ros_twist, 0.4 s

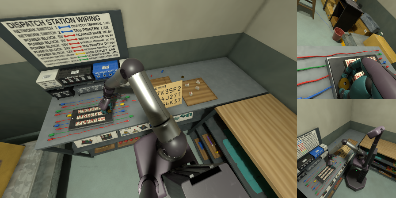R 472 316 45, 1 0 -100, -61 79 0, 21, tips 14 27 124, 24 63 125, 6 63 125, -10 43 56, -22 42 51. Base. Camera 12 132 773, 53 -18 -83, -32 -95 0

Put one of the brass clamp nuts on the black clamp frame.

twist: {linear: {x: 0.002, y: 0.001, z: -0.002}, angular: {x: 0.00, y: 0.00, z: -1.94}}
gripper: {position: 0.006}
thumb: {thumb_x: 0.002, thumb_y: -0.002, thumb_z: 0.001}
index: {index_x: 0.000, index_y: 0.000, index_z: 0.000}
middle: {middle_x: 0.000, middle_y: 0.000, middle_z: 0.000}
ring: {ring_x: 0.000, ring_y: 0.000, ring_z: 0.000}
little: {little_x: 0.000, little_y: 0.000, little_z: 0.000}
cmd_vel: {linear: {x: 0.000, y: 0.000}, angular: {z: 0.000}}
